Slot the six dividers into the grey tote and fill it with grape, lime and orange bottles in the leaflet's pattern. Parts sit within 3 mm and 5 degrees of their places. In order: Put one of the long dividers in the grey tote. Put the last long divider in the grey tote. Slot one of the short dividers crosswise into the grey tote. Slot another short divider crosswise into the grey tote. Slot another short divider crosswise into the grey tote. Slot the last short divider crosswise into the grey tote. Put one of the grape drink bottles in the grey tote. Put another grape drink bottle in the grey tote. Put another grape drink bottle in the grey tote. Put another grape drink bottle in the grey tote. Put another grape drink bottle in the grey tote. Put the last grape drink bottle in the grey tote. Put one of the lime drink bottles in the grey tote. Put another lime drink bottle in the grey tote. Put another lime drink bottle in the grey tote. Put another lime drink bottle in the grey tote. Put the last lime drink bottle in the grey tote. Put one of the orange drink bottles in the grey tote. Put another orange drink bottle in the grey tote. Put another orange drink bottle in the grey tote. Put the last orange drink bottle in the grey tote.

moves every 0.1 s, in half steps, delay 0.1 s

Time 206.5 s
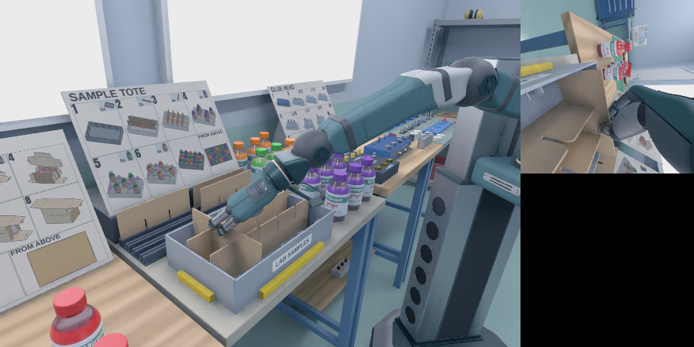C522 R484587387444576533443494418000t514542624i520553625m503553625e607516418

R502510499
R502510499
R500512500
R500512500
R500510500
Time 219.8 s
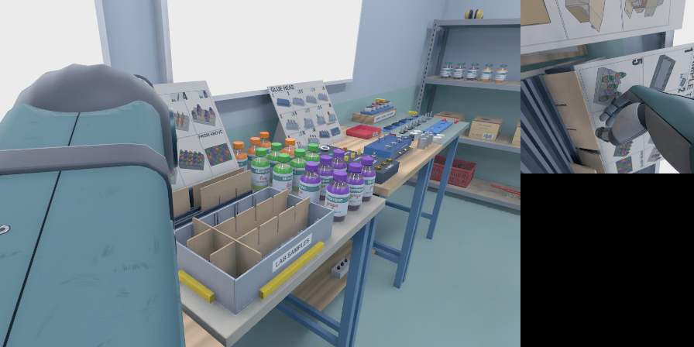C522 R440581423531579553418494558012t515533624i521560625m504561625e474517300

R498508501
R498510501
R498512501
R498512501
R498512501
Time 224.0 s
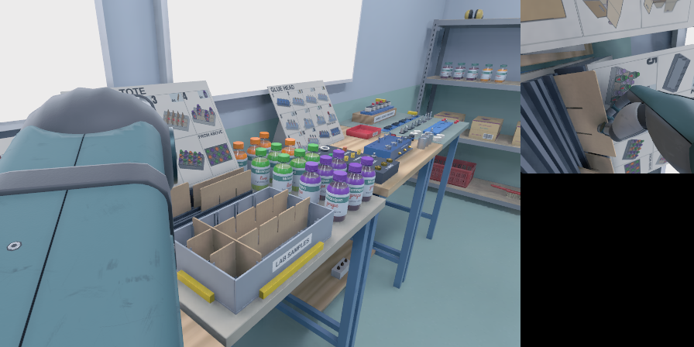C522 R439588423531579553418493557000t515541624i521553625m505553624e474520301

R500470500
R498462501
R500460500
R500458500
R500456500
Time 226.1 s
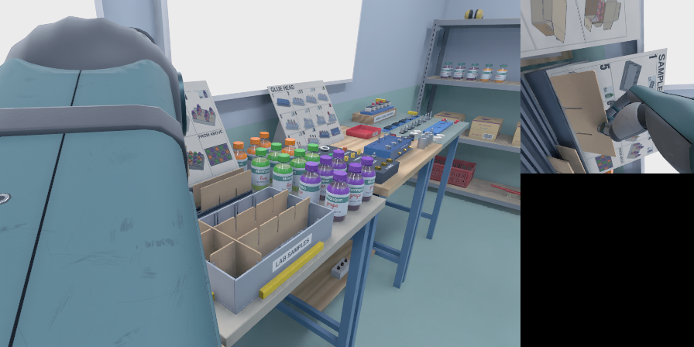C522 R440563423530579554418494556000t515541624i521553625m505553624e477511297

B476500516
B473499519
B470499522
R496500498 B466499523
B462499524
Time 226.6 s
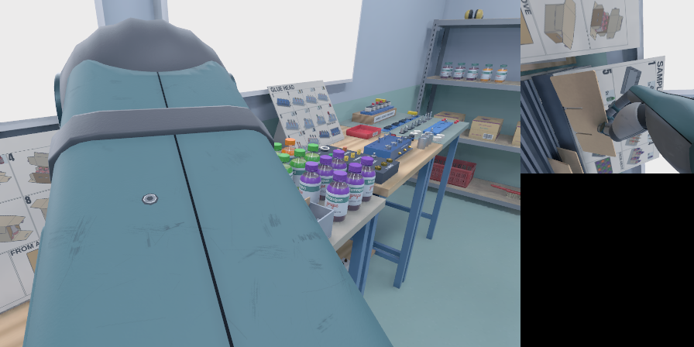C522 R440563419526579556413494550000t515541624i521553625m505553624e488510297

R500498500 B459499526
B457499529
B454499532
B450498534
B447498536
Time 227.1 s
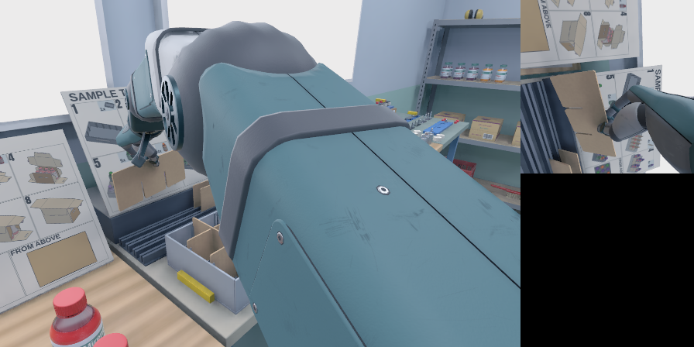C522 R442563416521579558409493541000t515541624i521553625m505553624e500510299

R500500500 B445498536
B443498538
B440498540
B438498542
B436497544
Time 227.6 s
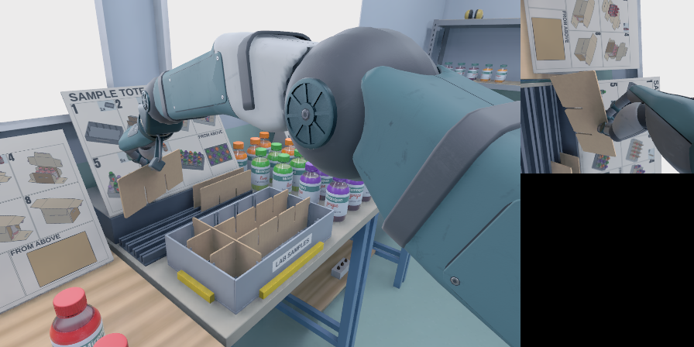C522 R444563410512579561404493527000t515541624i521553625m505553624e519511303

B434497546
B432497544
R500500500 B430497546
B429497548
R498500498500500500500 B428497548
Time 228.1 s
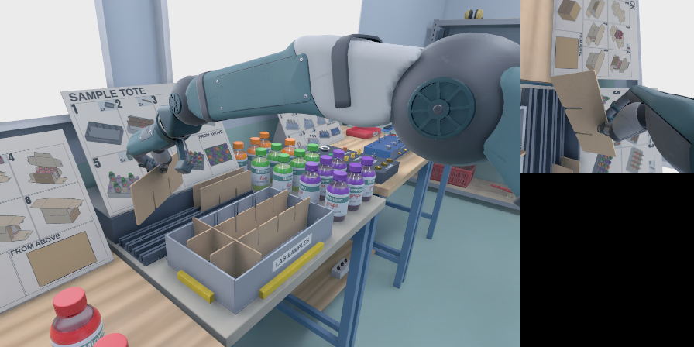C522 R449563405501579562401493510000t515541624i521553625m505553624e541511312

B427496549
Rt504528486i498479489m500491496 B426496551
B425496550
B425496549
B424496550
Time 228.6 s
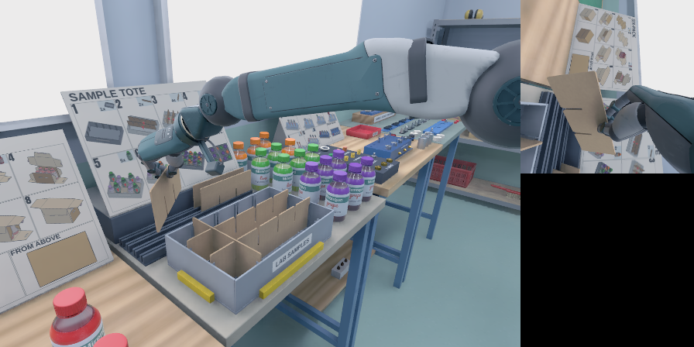C522 R454563399489579561401493491000t515541624i522552625m504554625e563511326

Ri497481490 B424496550
B425496550
B424496550
B425496549
Ri499479489 B425496550
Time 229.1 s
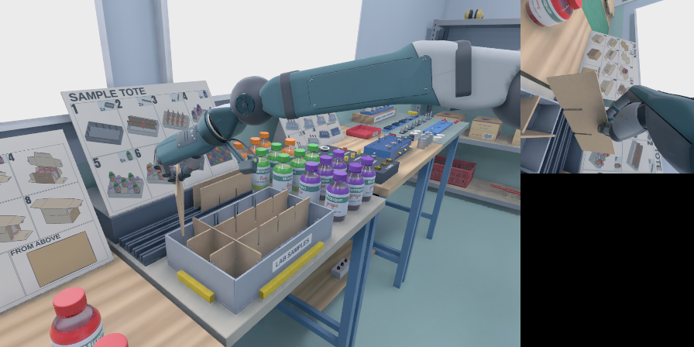C522 R461563395478579558404493472000t514541624i520552625m504554625e582511345

B426496549
B427496548
B428496548
B429497546
B430497545
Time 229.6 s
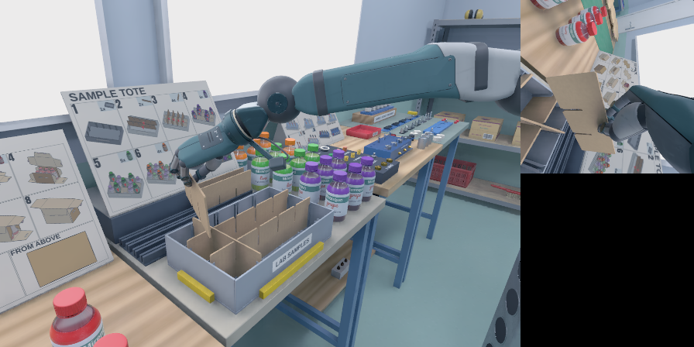C522 R469563392467579552412493454000t514541624i521552625m504554625e597511366

B433497544
B434497544
R500500500 B436497541
B438497540
B441498538
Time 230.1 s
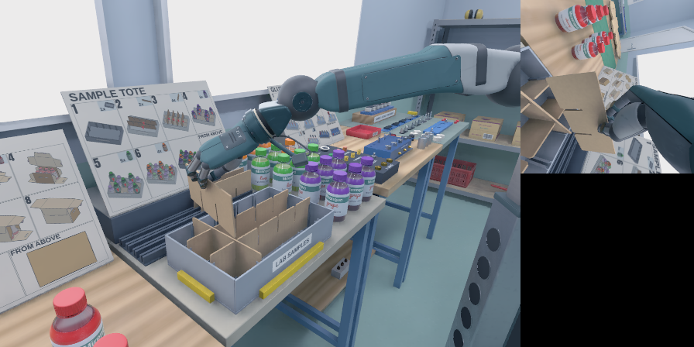C522 R476563391458579546421493439000t514541624i521552625m504554625e607510387

B443498536
B445498535
Ri498480489m501490494 B447498534
B450498531
B454498529
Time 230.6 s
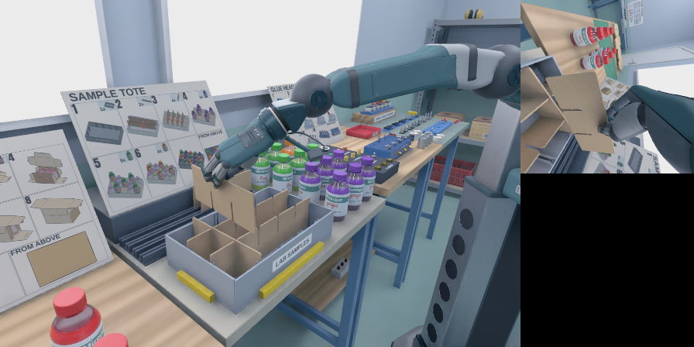C522 R482563391452579539431493428000t514541624i521552625m504554625e612510407

R500500500i497482490m500489494 B457499527
B460499524
B462499523
B466499521
B469499518
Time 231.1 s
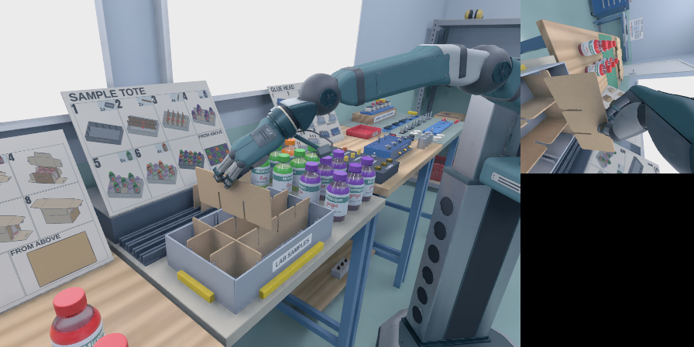C522 R487563392448579533439493421000t514541624i522552625m504554625e614510422

R498500501 B473500516
B476500513
B480500512
B484500511
B487500509
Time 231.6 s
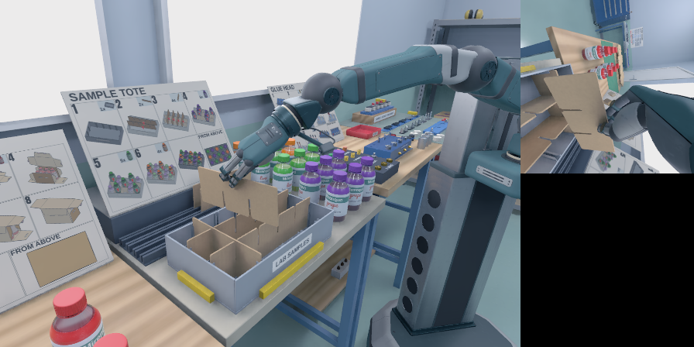C522 R489563394446579530444493417000t514541624i522552625m504554625e614511432

B491500507
B494500505
Rt506528487i497481491
hold
hold
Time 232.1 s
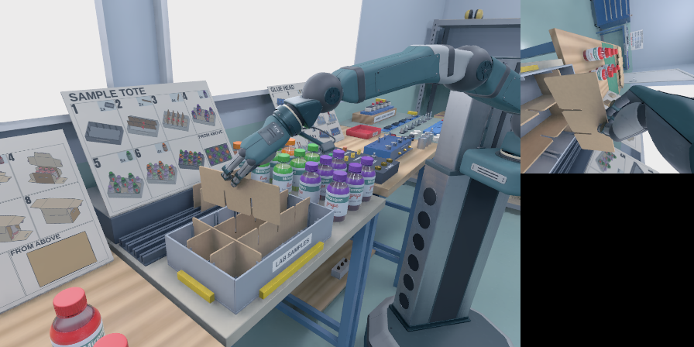C522 R489563395446579529446493416000t515541624i522552625m504554625e614511435

B500500500
hold
hold
hold
hold
hold
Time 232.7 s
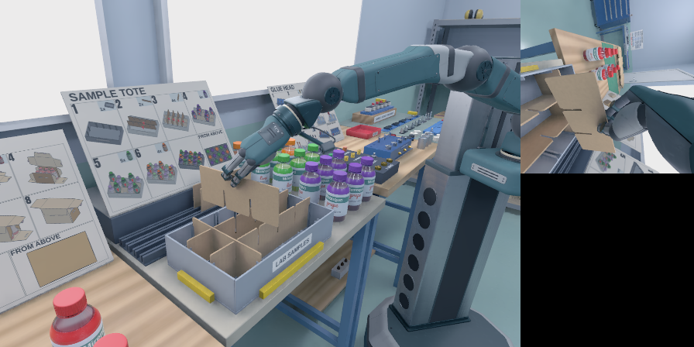C522 R489563395446579529446493416000t515541624i522552625m504554625e614511435

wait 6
B502500500
B511500500
B525500500
B535500502
B534500503
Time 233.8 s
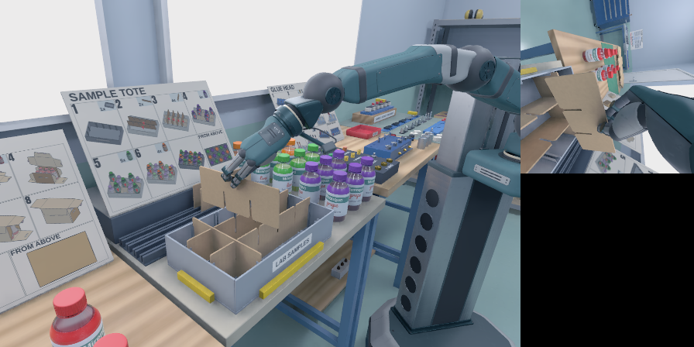C522 R490563391446579529445493417000t515541624i522552625m504554625e615511430

B523500503
hold
hold
hold
hold
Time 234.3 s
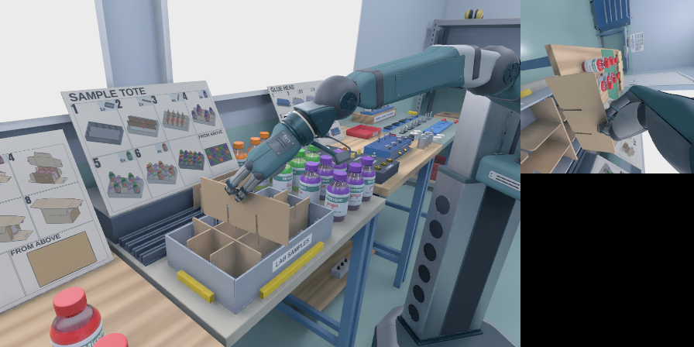C522 R493563379445579529446493416000t515541624i522552625m504554625e617511420

hold
hold
hold
hold
hold
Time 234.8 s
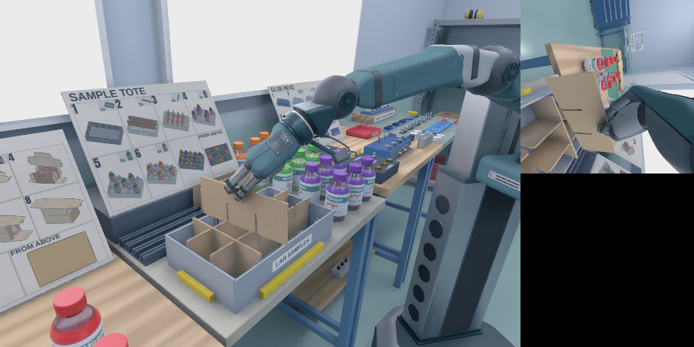C522 R492563380446579529446493416000t515541624i522552625m504554625e617511420

R502500506
R503502512498502501500
R504502521497504502500
R504502528497504502500
R504502533497506502500
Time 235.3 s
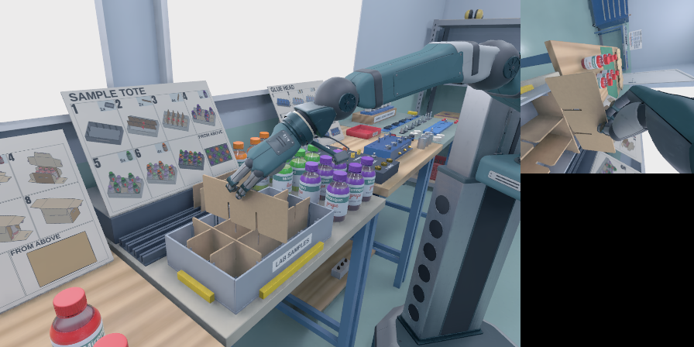C522 R493563383445578529444492418000t515541624i522552625m504554625e618508421

R505504535497506502500
R506504536498506504500
R506504536498506504500
R505504537498506501500
R504504536498506501500
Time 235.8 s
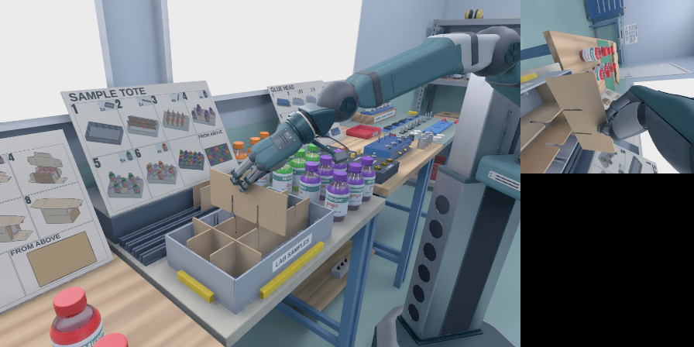C522 R494564393445578530440488421000t515541624i522552625m504554625e620502425

R504506533497506502500
R507510529497506502500
R503512517
R500512507
R499512503
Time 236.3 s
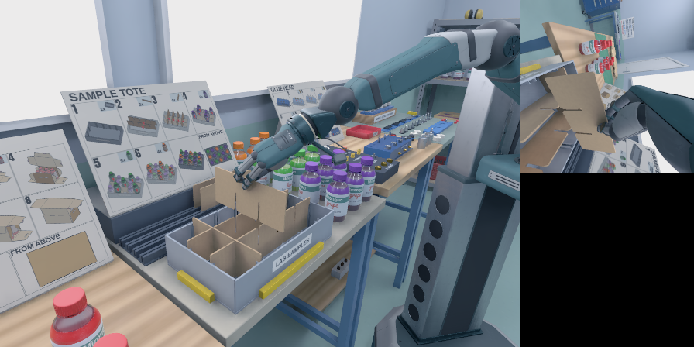C522 R495567399445578531437485424000t515541624i522552625m504554625e621499428

R499506503
R501502502
R500500500
hold
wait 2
R501504497
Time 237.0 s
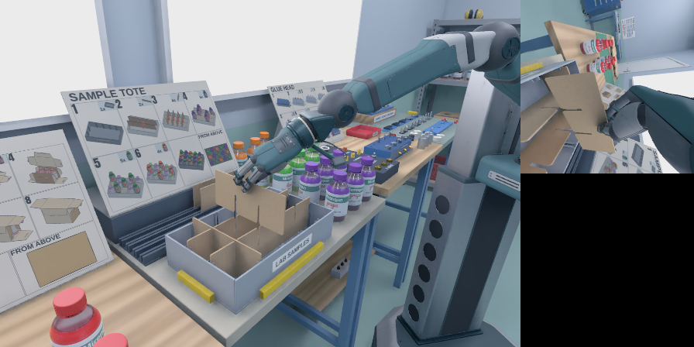C522 R495568400445578531437485424000t515541624i522552625m504554625e620499428

R500506496
R498508497
R499510498t506527486i497480489m501488493
R500510500
R502510499
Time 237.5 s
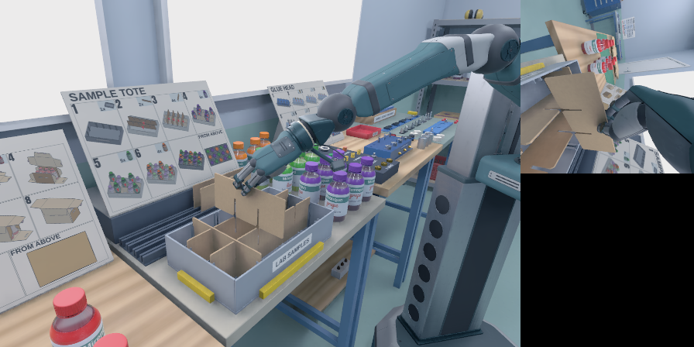C522 R495570399445578531437485424000t515541624i522552625m506554625e620500428

R502510499
R500510500
R500510500
R500508500
R500506500
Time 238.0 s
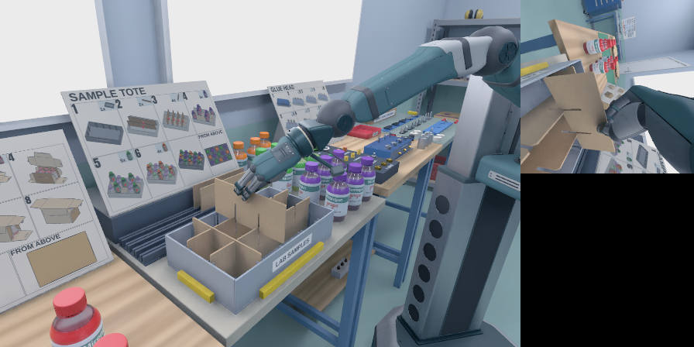C522 R495573399445578531437485424000t516541624i522551625m507553624e619502428

hold
Ri497481490m498488493
hold
hold
hold
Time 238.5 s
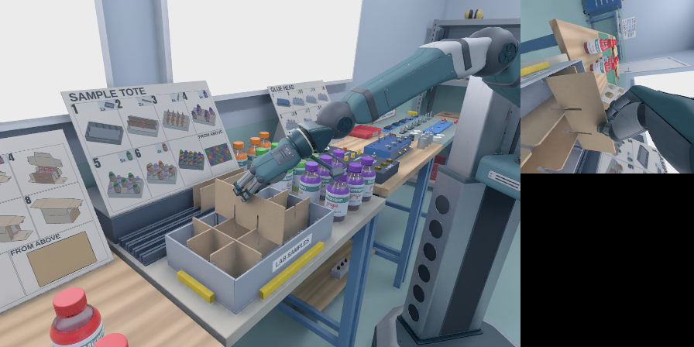C522 R495573399445578531437485424000t515541624i522552625m505553624e619502428

Rm500489494
R501502502
R499506503
R498508501
R500508500m502490495
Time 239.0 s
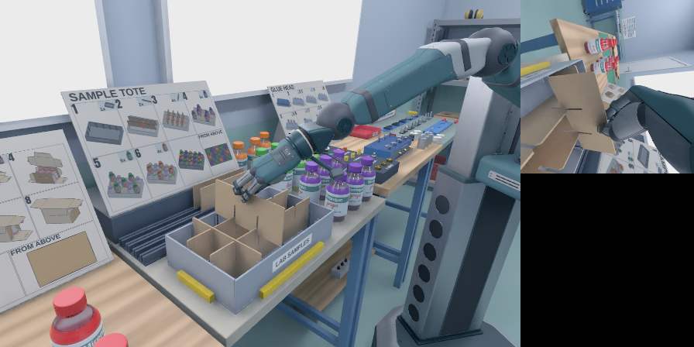C522 R495574399445578531437485424000t515541624i521551625m503553624e619502428

R500506500
R500506500
R500508500
hold
hold
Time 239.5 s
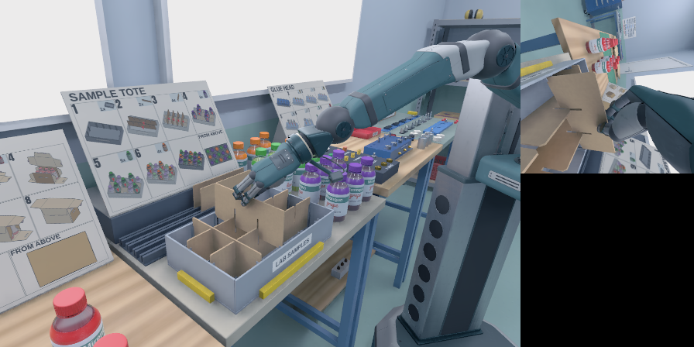C522 R494576399445578531437485424000t515541624i522551625m504553624e618503427

R500500500
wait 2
R501502502
R501506502
R500510500
R500512500
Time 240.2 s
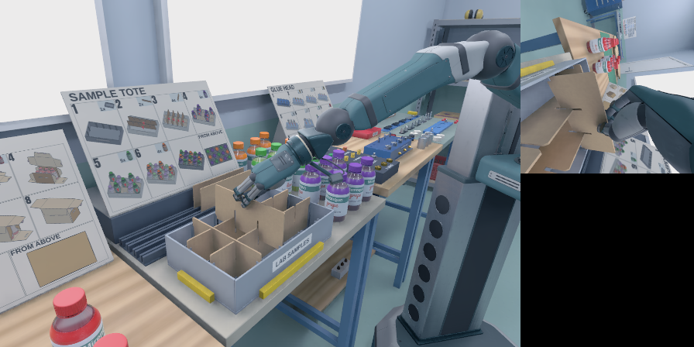C522 R495577399445578531437486424000t515541624i522551625m504553624e618503428

R500510500
R500510500
R500510500
R500510500m500489494
R500512500
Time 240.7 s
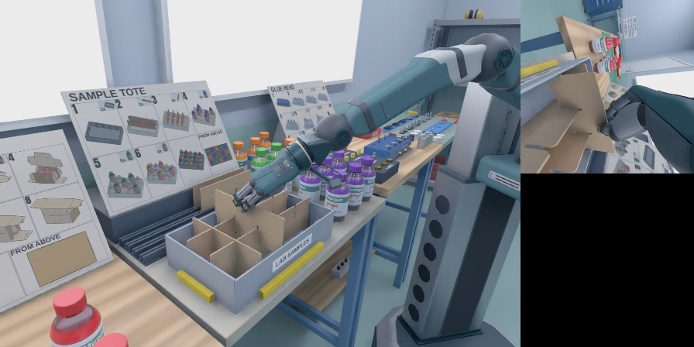C522 R494580399445578531437485424000t515541624i522551625m504553624e617505427

R500512500
R500512500
R500510500
R500510500
R500510500
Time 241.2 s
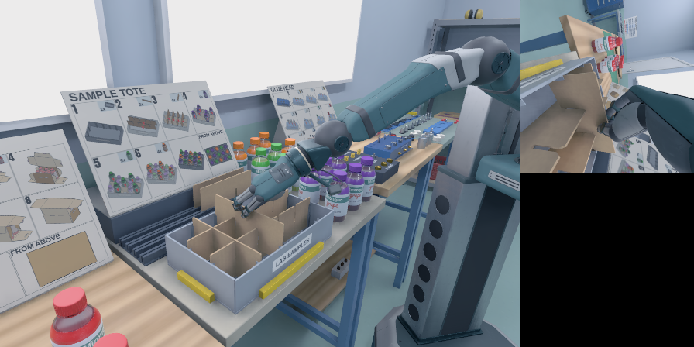C522 R494584399445578531437486424000t515541624i521551625m502553624e617507427

R501510502
R501512502
R500512500
R500510500
R500510500
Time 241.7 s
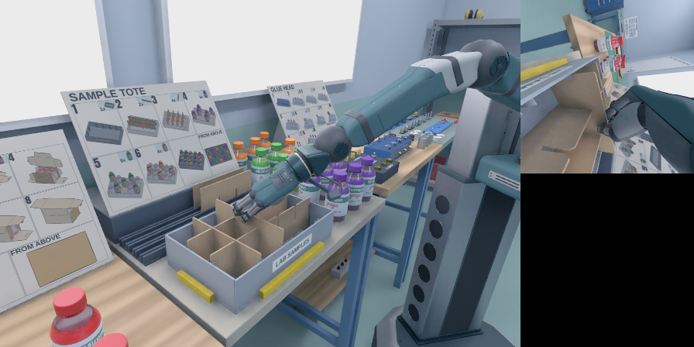C522 R495587399445578531437486424000t515541624i521551625m502553624e616508427

R500512500
R498510501
R498510501
R501510502
R501508502
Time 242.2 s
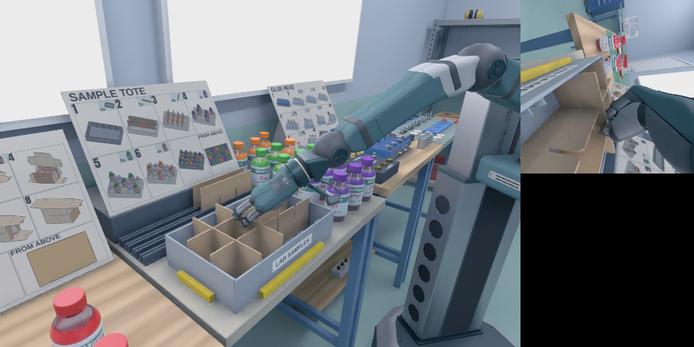C522 R494589399445578531437486424000t515541624i521551625m502553624e615510427

R500508500
R500508500
R500506500
R501506502
R501506502
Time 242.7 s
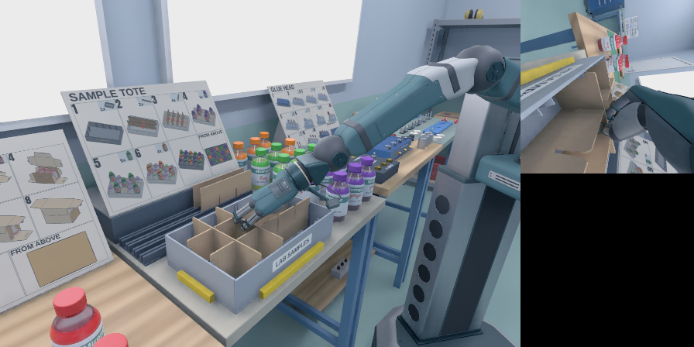C522 R494591399445578531437485424000t515541624i521551625m502553624e615511427

R500506500
R500508500500500500500
R501510502
R500500500
hold
hold
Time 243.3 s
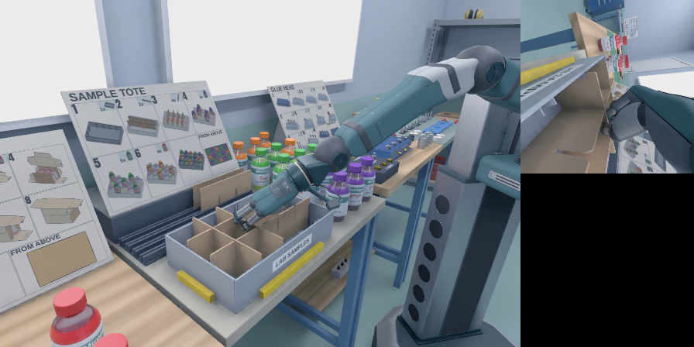C522 R494591399445577531437485424000t515541624i521551625m502553624e615511427

Rt505528486m502488493
hold
hold
Rt503515495i499490496m503494497
Rt501500500i500501500m501500500
Rt500498500i500502500m500502500
